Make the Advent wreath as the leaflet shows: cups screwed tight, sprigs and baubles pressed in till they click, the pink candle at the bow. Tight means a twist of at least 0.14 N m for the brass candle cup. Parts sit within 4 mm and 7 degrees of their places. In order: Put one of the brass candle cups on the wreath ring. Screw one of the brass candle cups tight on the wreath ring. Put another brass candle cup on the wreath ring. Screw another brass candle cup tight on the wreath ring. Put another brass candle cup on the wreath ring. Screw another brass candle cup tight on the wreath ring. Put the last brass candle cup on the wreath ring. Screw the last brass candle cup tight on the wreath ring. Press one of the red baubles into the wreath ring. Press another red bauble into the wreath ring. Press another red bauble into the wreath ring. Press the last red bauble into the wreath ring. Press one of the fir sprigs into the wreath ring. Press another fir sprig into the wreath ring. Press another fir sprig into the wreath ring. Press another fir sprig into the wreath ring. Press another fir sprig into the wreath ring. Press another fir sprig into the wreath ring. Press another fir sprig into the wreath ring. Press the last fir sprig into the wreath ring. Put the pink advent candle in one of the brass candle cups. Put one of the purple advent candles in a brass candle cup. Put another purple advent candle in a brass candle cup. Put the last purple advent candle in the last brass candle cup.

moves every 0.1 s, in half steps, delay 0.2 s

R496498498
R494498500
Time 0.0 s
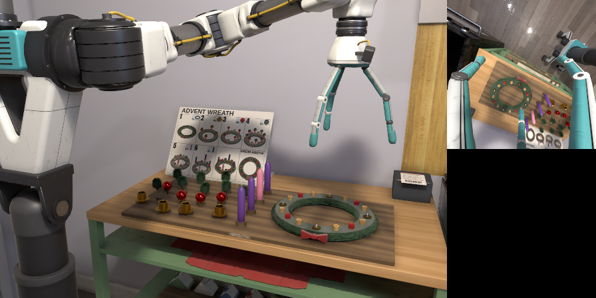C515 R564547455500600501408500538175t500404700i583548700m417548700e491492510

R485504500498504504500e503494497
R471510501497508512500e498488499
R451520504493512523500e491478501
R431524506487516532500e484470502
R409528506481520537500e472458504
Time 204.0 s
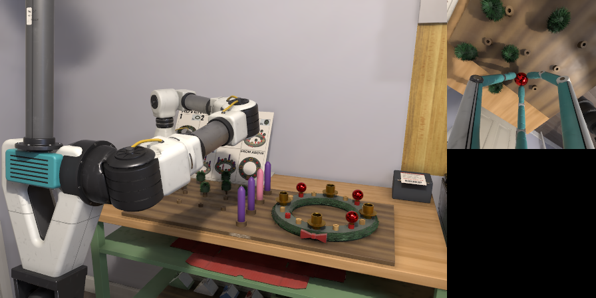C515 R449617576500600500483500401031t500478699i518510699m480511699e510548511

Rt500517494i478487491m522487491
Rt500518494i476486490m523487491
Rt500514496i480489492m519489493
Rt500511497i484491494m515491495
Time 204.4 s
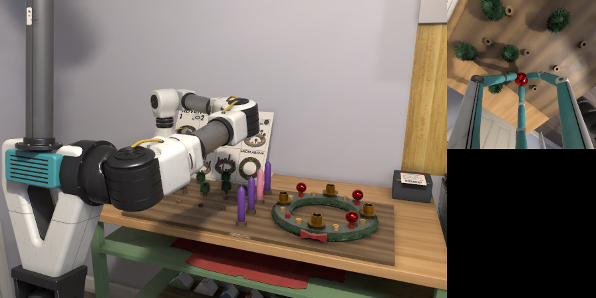C515 R450617576500600500483500401025t500482698i516509699m483510699e510548511

hold
hold
R498474499
R503448497501500498500
R521416485
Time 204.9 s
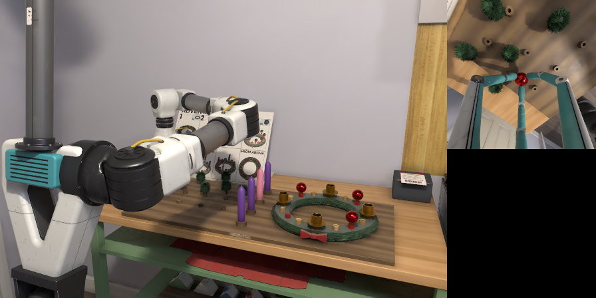C515 R450617576500600500483500401025t500482698i516509699m483510699e510548511

R546402467500500496500
R577404447
R601416433i484490494m516492494
R617430424499500497500
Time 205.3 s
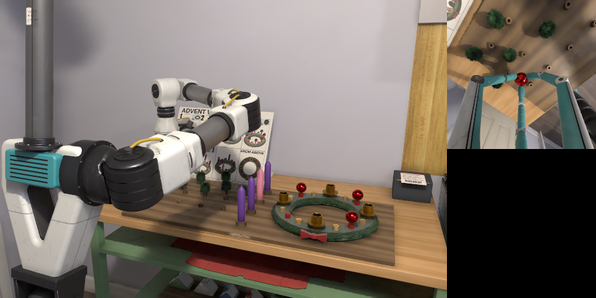C515 R453606574501600500483500401025t500482698i516509699m483510699e512542509

R623440420
R623448420i482490493m517491494
R624456418i484490494m516492495e576496397
R626462419
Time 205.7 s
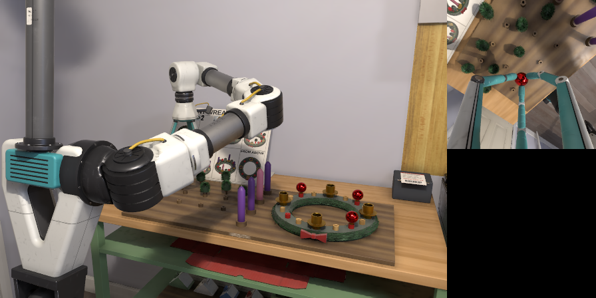C515 R472593562502600500483501401025t500482698i516509699m483510699e525537494

R626466417498498499500
R626470417t500510497e555492380
R628474418e549494380
R629482416
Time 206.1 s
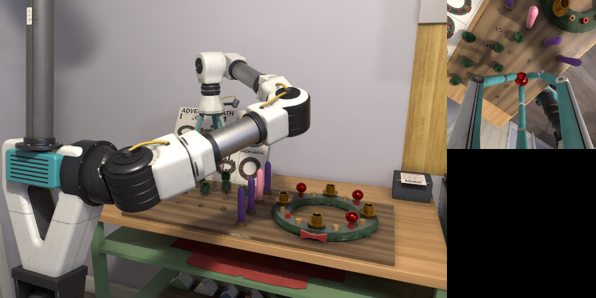C515 R494586547502600500483500401025t500482698i516509699m484510699e538537475

R629492416i483491493
R631508417
R627520416
R621544420
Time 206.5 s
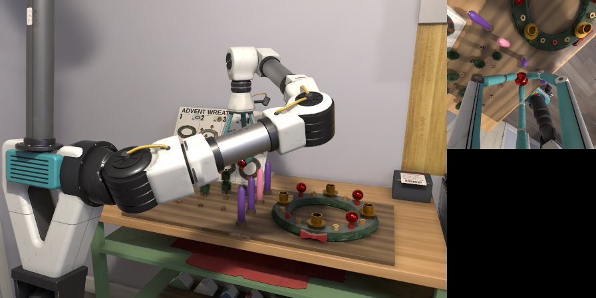C515 R517583533502600500484500401025t500481698i516509699m484510699e546538455

R611566428
R583586445e513548421
R554594462e508540438
R525584480i483491494m515491494e503528460
